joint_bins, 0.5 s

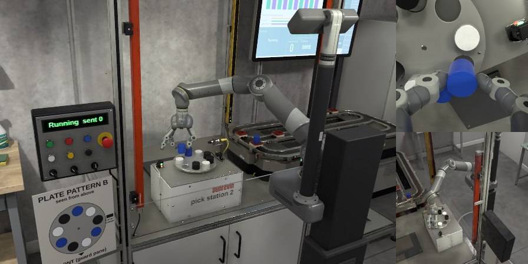R joints -6 57 45 61 -64 89 -42, 680 329 1062, 0 0 -100, 47 88 0, 35, tips 0 -30 175, 30 95 176, 0 28 177, -30 98 175. Torso joints 839. Base. Camera -949 1052 1833, 83 -42 -36, -44 -90 3

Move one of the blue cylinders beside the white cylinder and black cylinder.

141 117 145 164 126 116 96 34 128 128 128 128 128 128 128 128 128 128 126 129 128 128 128 128
